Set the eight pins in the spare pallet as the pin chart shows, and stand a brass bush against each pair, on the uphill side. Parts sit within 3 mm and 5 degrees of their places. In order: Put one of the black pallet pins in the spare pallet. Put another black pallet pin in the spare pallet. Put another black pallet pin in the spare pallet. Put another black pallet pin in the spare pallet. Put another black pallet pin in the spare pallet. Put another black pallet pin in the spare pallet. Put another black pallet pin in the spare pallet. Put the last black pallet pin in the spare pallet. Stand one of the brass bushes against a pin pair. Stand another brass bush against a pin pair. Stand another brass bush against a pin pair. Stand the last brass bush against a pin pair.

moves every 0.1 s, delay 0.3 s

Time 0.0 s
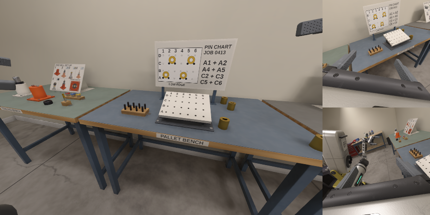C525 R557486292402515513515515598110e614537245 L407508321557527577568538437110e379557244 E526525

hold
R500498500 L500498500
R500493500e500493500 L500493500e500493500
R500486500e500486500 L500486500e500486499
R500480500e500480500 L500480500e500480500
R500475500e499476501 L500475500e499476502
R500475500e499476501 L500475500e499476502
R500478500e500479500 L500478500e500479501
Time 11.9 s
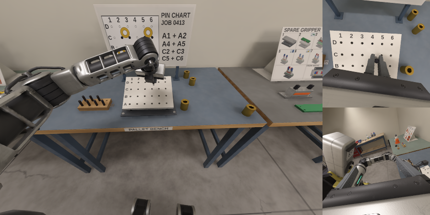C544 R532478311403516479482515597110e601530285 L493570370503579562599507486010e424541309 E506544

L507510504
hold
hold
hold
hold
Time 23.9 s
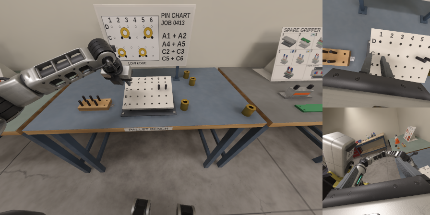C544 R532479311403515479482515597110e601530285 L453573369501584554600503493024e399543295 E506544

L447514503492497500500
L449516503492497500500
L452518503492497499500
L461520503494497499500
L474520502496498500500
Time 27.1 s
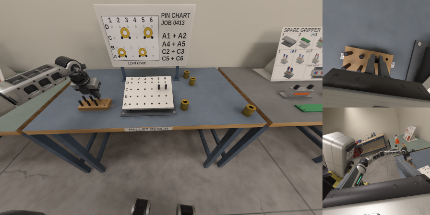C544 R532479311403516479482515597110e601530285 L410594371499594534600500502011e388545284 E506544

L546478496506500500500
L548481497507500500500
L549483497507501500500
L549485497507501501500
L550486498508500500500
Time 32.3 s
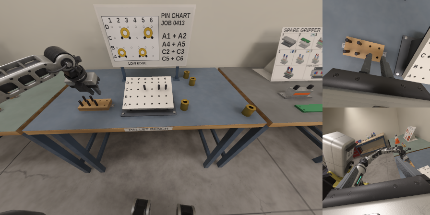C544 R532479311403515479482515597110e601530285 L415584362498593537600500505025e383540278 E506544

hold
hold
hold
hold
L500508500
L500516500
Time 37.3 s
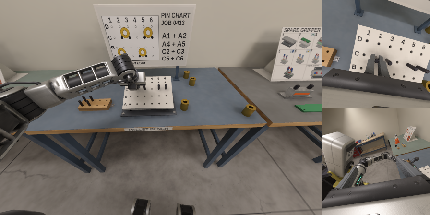C544 R532479311403516479482515597110e601530285 L468579372497575566600499506011e408547300 E506544

hold
L500500500
hold
L500500500500500501514
hold
L500500500500500500500
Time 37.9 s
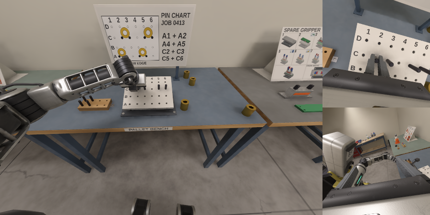C544 R532479311403516479482515597110e601530285 L468581373497575566600499506011e408548300 E506544

hold
hold
L499493497
L497483494499500500500
L486475490497500500500
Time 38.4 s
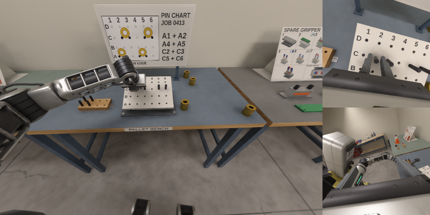C544 R532479311403516479482515597110e601530285 L468581373496575566600500506025e408548301 E506544

L472473488494500500500
L458483491491499499500
L449498497489499499500
L444508501489499499500
L444511502490499500500
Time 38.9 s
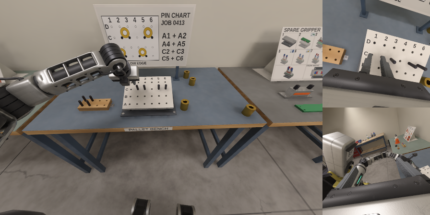C544 R532479311403515479481515597110e601530285 L460571369496579561600500506025e403544299 E506544

L444512502491499500500
L445512502491499500500
L444513503492499500500
L445514503494499500500e489495488
L447517503495500500500
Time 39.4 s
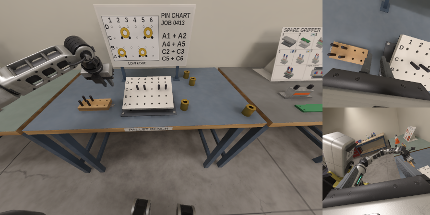C544 R532479311403515479482515597110e601530285 L430575369497589545600500508025e391541288 E506544

L452520503495500500500
L465523502496500500500
L480521501
L492514500
L498505500500499500500
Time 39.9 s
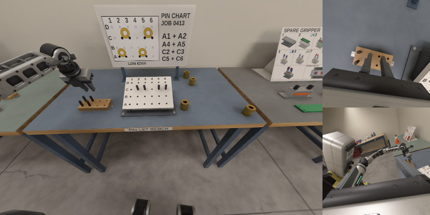C544 R532479311403516479482515597110e601530285 L403585371497594535600500508025e386540283 E506544

L500501500
hold
hold
L500508500
L500516500
L500521500
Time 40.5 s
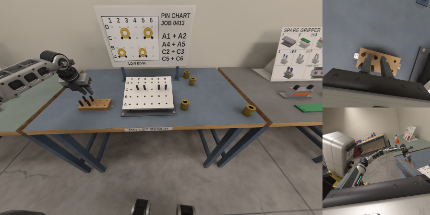C544 R532479311403516479482515597110e601530285 L399590371497594534600500509025e386542282 E506544

L500520500
L500514500
L500507500
L500502500
hold
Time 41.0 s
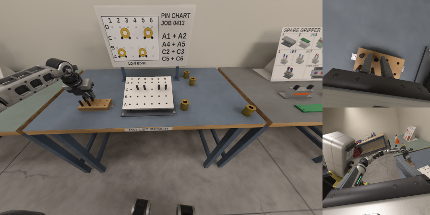C544 R532479311403516479482515597110e601530285 L400597371497594534600500509025e386544282 E506544

L500500500500500500475
hold
L500500500
hold
hold
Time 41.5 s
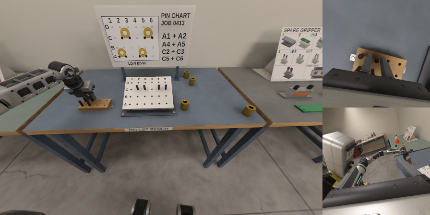C544 R532479311403516479482515597110e601530285 L400599371497594534600500509020e386545282 E506544

L500496500
L500492500
L500486500
L502483500
L512479497501501500500
L524476494
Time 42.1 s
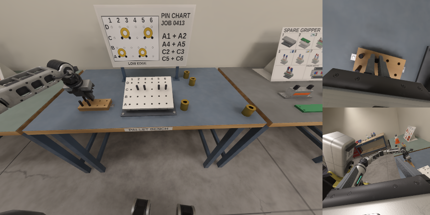C544 R532479311403516479482515597110e601530285 L400597371497594534600500509011e386545282 E506544

L537478490502502501500
L547482488503502501500
L551486487503502500500
L552489486503502500500
L553491486503503500500
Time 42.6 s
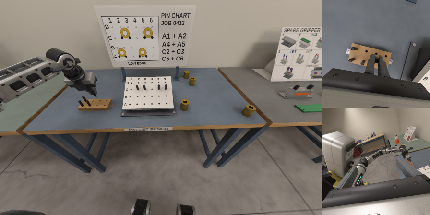C544 R532479311403516479481515597110e601530285 L412586368497593537600501507011e385542281 E506544

L553491486503503500500
L553492487503503500500e516500518
L553492487504503501500
L553493488504503501500
L554494488505504501500
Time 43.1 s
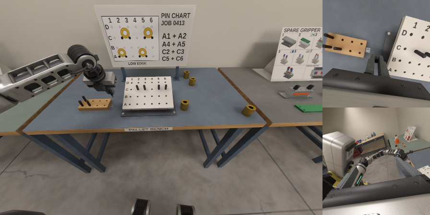C544 R532479311403516479481515597110e601530285 L440580360498591542600501502011e389543286 E506544

L554496488506504501500
L554497488507505501500
L554499490508506501500
L554502491509507501500
L552508493510507501500
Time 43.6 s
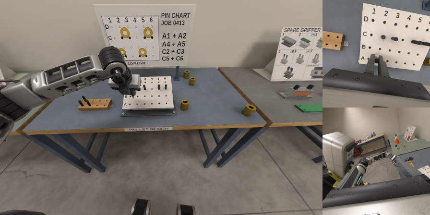C544 R532479311403516479481515597110e601530285 L468577354499586551600503496011e402544297 E506544

L547513496510507501500e534506512
L532517501508506501500e523508506
L517516504e512508502
L506512503501501500500
hold
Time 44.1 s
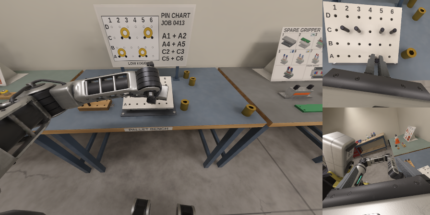C544 R532479311403516479482515597110e601530285 L495581350504576565599508485011e420548306 E506544

hold
hold
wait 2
L499502501
L499504502
L499505502
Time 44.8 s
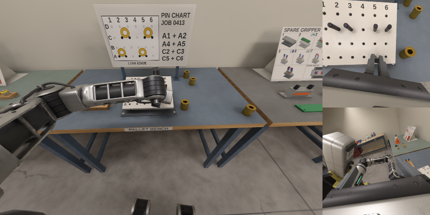C544 R532479311403516479482515597110e601530285 L498584351505575566598508483011e423550307 E506544

L500505502
L500505502
L500506502
L500506502
L500505502
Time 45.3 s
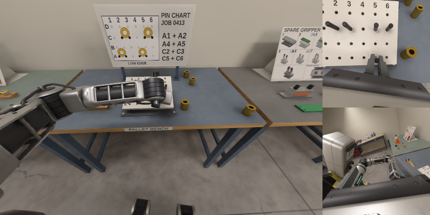C544 R532479311403516479482515597110e601530285 L497587352505575566598508484011e423551307 E506544

L499505502
L500504502
hold
hold
L500500500
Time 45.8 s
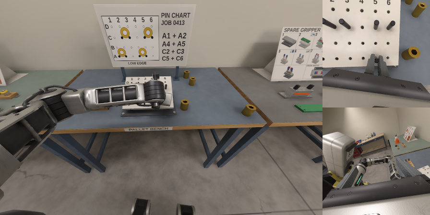C544 R532479311403516479482515597110e601530285 L497589354505575566598508483011e423552306 E506544

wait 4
L500500500500500500514
hold
hold
hold
L500497499
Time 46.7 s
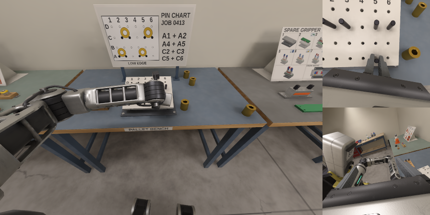C544 R532479311403516479482515597110e601530285 L497589354505575566598508484025e423552306 E506544

L499489495
L494478491
L484469488
L472470489499499500500
L458479494498498500500
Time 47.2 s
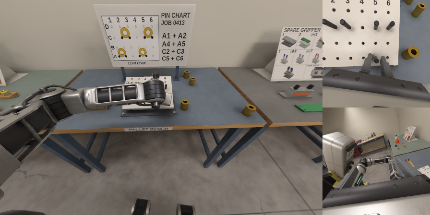C544 R532479311403515479482515597110e601530285 L497588353505575566598508483025e423551306 E506544

L449490499497498500500
L446497503496497499500
L446501505495497499500
L446503506494496499500
L446503507494495499500e468489472
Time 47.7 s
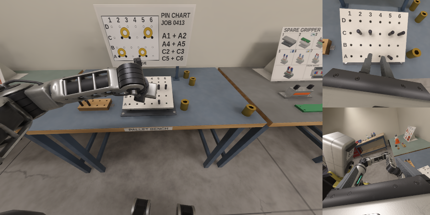C544 R532479311403515479482515597110e601530285 L480575349504576565599508485025e408545301 E506544

L446503508493495499500
L446503509493495499500
L446504509493495499500
L447504509492494499500
L447504509492494499500
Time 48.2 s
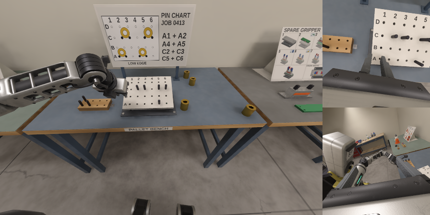C544 R532479311403515479482515597110e601530285 L451577352501583556600504492025e389541286 E506544

L447506509492494499500
L447508509492494499500
L449511509493494499500
L452516509493495499500
L461520507494496499500
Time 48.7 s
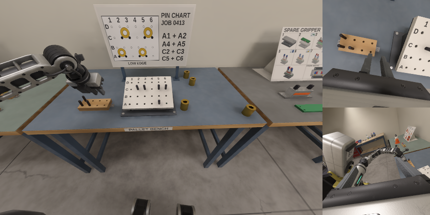C544 R532479311403515479482515597110e601530285 L423579357498590544600502502025e381539275 E506544

L477521504
L489516502499498500500
L496508501
hold
hold
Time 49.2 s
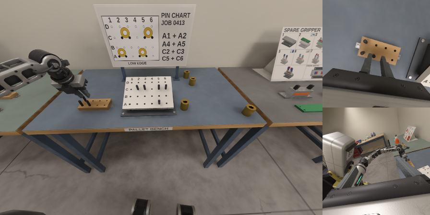C544 R532479311403516479482515597110e601530285 L401588361497594533600500510025e380539274 E506544

hold
hold
L500508500
L500516500
L500521500
L500520500
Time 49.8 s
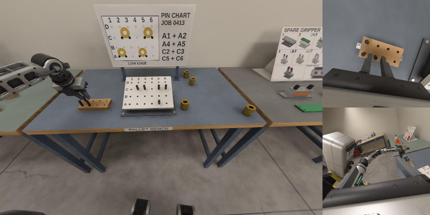C544 R532479311403516479482515597110e601530285 L400590361496594533599500511025e380540274 E506544

L501513500
L501507500
hold
hold
L500500500500501500475
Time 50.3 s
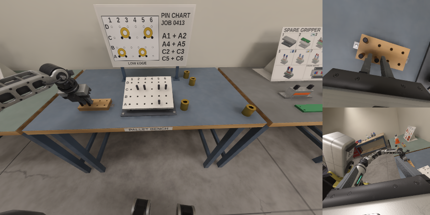C544 R532479311403516479482515597110e601530285 L400599361496594533599500511025e381542274 E506544

hold
hold
hold
L500499500
L500495500
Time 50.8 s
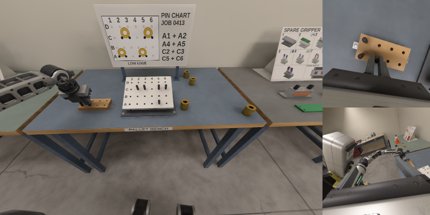C544 R532479311403516479482515597110e601530285 L400599361497594533599500510011e381543274 E506544

L500491500
L500487500
L502483499
L512479498e499492500
L524476496501501501500
L537478493503501501500
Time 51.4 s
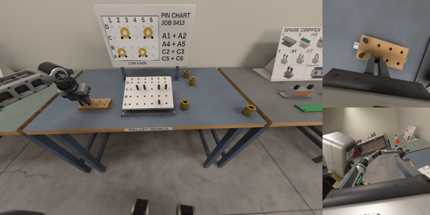C544 R532479311403516479482515597110e601530285 L400596361497594533599500510011e380542274 E506544

L547482491504502500500
L552487490503502500500
L554489491503502501500
L554491491504502501500
L554492490504503500500
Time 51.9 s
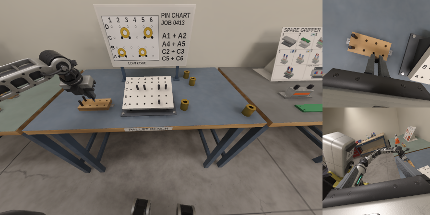C544 R532479311403516479481515597110e601530285 L415585358496593537600500508011e381539275 E506544

L554493490505503500500e518502522
L554493492505503501500
L554494493506504501500
L555496493507504501500
L555497493509505501500
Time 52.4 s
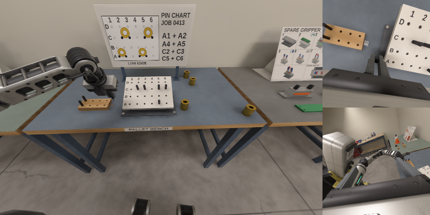C544 R532479311403516479481515597110e601530285 L444580353497590544600501504011e388541286 E506544

L555499495510506501500
L553505498510507501500
L548511500510506501500e533508517
L533515503508504501500
L517515505505503500500
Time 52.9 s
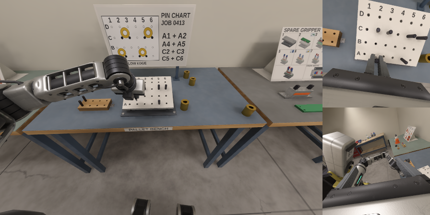C544 R532479311403516479482515597110e601530285 L473578349499582557600504496011e405545299 E506544

L505511504
hold
hold
hold
L500500500
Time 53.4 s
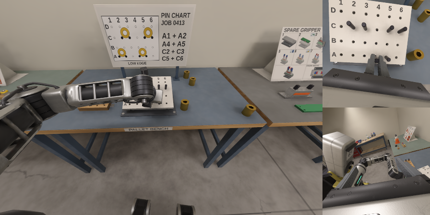C544 R532479311403516479482515597110e601530285 L488584351503575566599505490011e415549304 E506544

L500500500500500501500
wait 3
L500501501
L500502502
L500504502
L500505502
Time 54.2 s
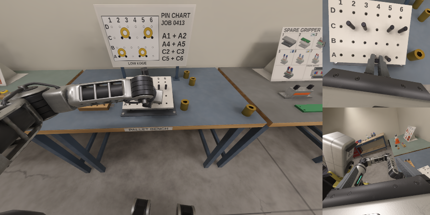C544 R532479311403516479482515597110e601530285 L488585351502575566599506490011e415549304 E506544

L500506502
L500506502
L500506502
L500505502
L500505502
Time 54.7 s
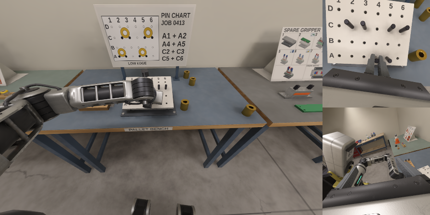C544 R532479311403516479482515597110e601530285 L488587352502575566599506490011e416549304 E506544

L500505502
hold
hold
hold
L500501500500500500514
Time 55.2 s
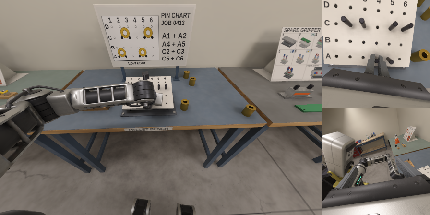C544 R532479311403516479482515597110e601530285 L488590353502575566599506490011e416551304 E506544

hold
hold
hold
L499495499
L499486495
L493476492499499499500
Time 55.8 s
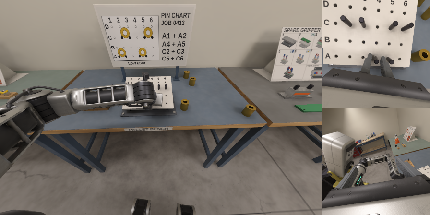C544 R532479311403516479482515597110e601530285 L488590353502575566599506490025e416551304 E506544

L482468491497498499500
L468471495495497499500
L456483502494495499500
L449496508493495499500
L447503511493495499500
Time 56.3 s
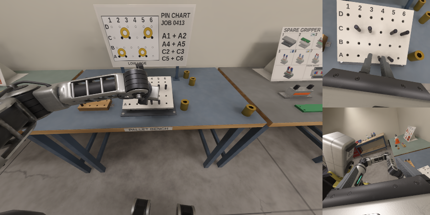C544 R532479311403515479482515597110e601530285 L483579350502577564599505491025e412547303 E506544

L446505513493495499500
L446505513494495499500e473490477
L447505513494496499500e475491477
L447503513495496499500
L447503513495496499500
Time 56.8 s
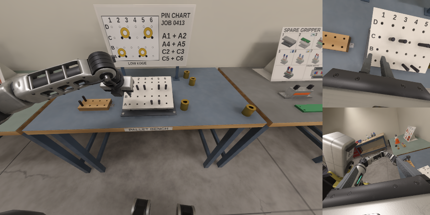C544 R532479311403515479482515597110e601530285 L455578355498584554600502500025e395543292 E506544

L447503512495496499500
L447503512495496500500
L447503513495497500500
L447504513495497499500
L447505512496496499500
